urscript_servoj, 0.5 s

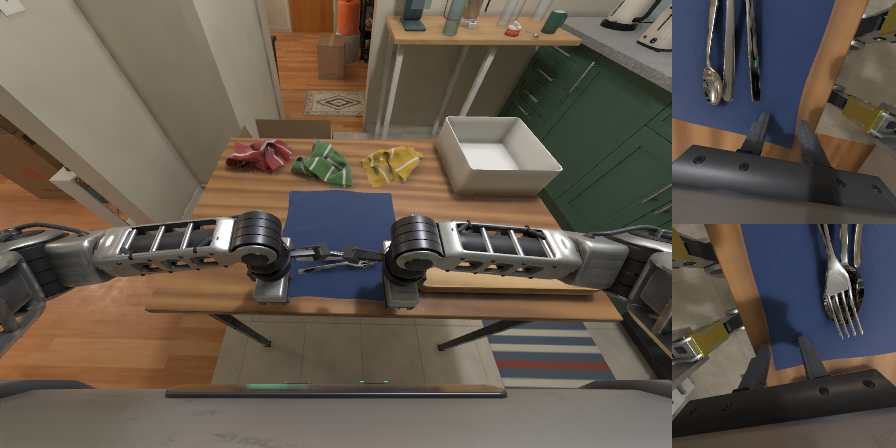R joints 49 39 -84 128 51 -94 -3, 275 -109 868, 3 -1 -100, 100 -2 3, 40. L joints 49 39 -83 127 52 -93 -6, 283 108 868, 3 0 -100, -100 1 -3, 40. Torso joints 475. Base. Head 0 54. Camera 113 0 1338, 58 0 -81, 0 -100 0
servoj([0.8565, 0.6808, -1.4603, 2.2401, 0.8982, -1.6372, -0.0490]) # right
rq_move(162) # right
servoj([0.8595, 0.6789, -1.4465, 2.2191, 0.9054, -1.6248, -0.1008]) # left
rq_move(163) # left
set_torso([0.475])
set_base([0.000, 0.000, 0.0000])
set_head([0.0004, 0.9478])

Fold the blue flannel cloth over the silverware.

servoj([0.8545, 0.6810, -1.4617, 2.2374, 0.8948, -1.6335, -0.0509]) # right
servoj([0.8567, 0.6781, -1.4484, 2.2153, 0.9017, -1.6218, -0.1021]) # left
